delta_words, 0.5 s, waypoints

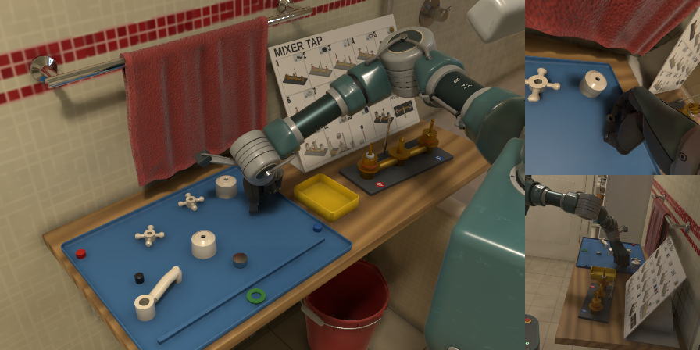R -9 693 876, 0 100 0, 13 0 99, 5, tips 17 32 107, 18 60 108, 6 44 65, -10 41 58, -21 40 53. Base. Camera 698, 0 57 82, 100 -1 0

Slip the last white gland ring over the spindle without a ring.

R up 23 close 5t500503498i500495498m500500499r499501499l500501499
